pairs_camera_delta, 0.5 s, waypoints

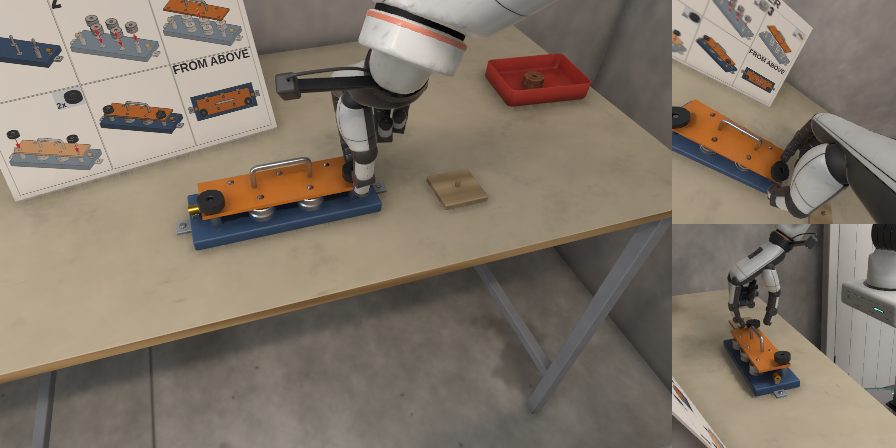R 27 -78 678, 1 70 72, -18 -70 69, 26, tips 21 33 177, 22 100 178, 9 62 105, -14 57 94, -31 55 84. Camera 507, 0 -70 -72

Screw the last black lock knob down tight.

position x=+0 y=-2 z=+0 rotation rx=+0.1 ry=-4.1 rz=-3.4 grip=+1 thumb thumb_x=+0 thumb_y=+0 thumb_z=+0 index index_x=+0 index_y=-1 index_z=+0 middle middle_x=+0 middle_y=+0 middle_z=-1 ring ring_x=+0 ring_y=+0 ring_z=+0 little little_x=+0 little_y=+1 little_z=-1
